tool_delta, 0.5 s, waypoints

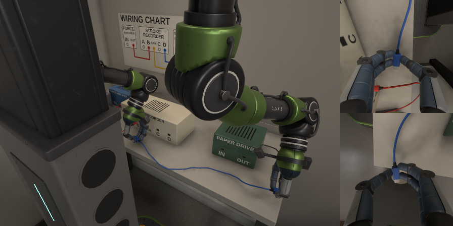R 303 505 395, -1 100 0, 34 0 94, 10, tips 0 -15 144, 12 12 146, -12 12 146. L -149 529 678, 1 100 -1, -72 0 -69, 10, tips 0 15 144, 12 -12 146, -12 -12 145. Base. Camera 561, -1 52 86, 100 2 0

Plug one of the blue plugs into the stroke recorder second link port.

R566534501498501431490t500521490i500481491m500482492 L542482481501502572490t500478489i500517492m500517492 B500500500
